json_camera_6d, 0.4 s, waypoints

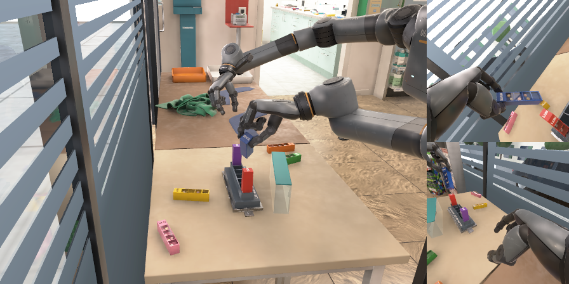R 49 -113 1250, 27 96 1, -80 23 -55, 28, tips 17 16 123, 26 76 125, 6 44 75, -13 40 67. L 80 -11 844, -53 79 32, 82 57 -3, 7, tips 16 -29 123, 25 -61 125, 6 -45 64, -14 -42 56. Base. Camera 552, 1 -92 -40
{"right": {"position": [0.049, -0.113, 1.250], "rotation": [0.534, -0.143, -0.833, -0.801, 0.230, -0.553], "gripper": 0.028, "thumb": [0.017, 0.016, 0.123], "index": [0.026, 0.076, 0.125], "middle": [0.006, 0.044, 0.075], "ring": [-0.013, 0.040, 0.067]}, "left": {"position": [0.080, -0.011, 0.844], "rotation": [0.203, -0.245, 0.948, 0.822, 0.568, -0.029], "gripper": 0.007, "thumb": [0.016, -0.029, 0.123], "index": [0.025, -0.061, 0.125], "middle": [0.006, -0.045, 0.064], "ring": [-0.014, -0.042, 0.056]}, "base": [0.000, 0.000, 0.000]}

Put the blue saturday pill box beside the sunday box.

{"right": {"position": [0.049, -0.113, 1.250], "rotation": [0.534, -0.144, -0.833, -0.801, 0.230, -0.553], "gripper": 0.028, "thumb": [0.017, 0.015, 0.123], "index": [0.026, 0.076, 0.125], "middle": [0.006, 0.044, 0.075], "ring": [-0.013, 0.040, 0.066]}, "left": {"position": [0.081, -0.031, 0.894], "rotation": [0.411, 0.129, 0.903, 0.610, 0.697, -0.377], "gripper": 0.000, "thumb": [0.020, -0.045, 0.119], "index": [0.024, -0.047, 0.119], "middle": [0.006, -0.045, 0.064], "ring": [-0.013, -0.042, 0.057]}, "base": [0.000, 0.000, 0.000]}
